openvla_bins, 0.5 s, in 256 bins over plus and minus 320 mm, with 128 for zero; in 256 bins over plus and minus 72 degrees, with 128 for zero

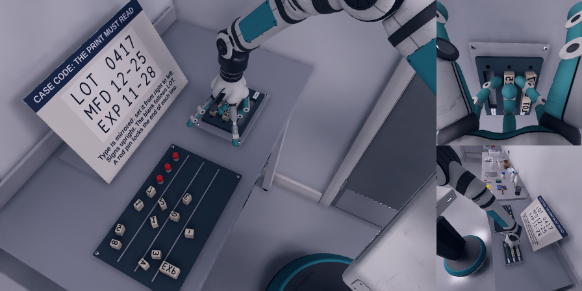R 24 -91 1034, -6 61 79, -17 -79 59, 90, tips 0 -119 127, 112 -36 129, 12 16 148, 13 -17 94, -21 -8 146. Base. Camera 849, 0 -55 -83

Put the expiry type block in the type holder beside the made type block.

127 124 117 128 127 126 148 128 128 128 128 128 128 128 129 128 128 128 128 128 128 128 128 128 128
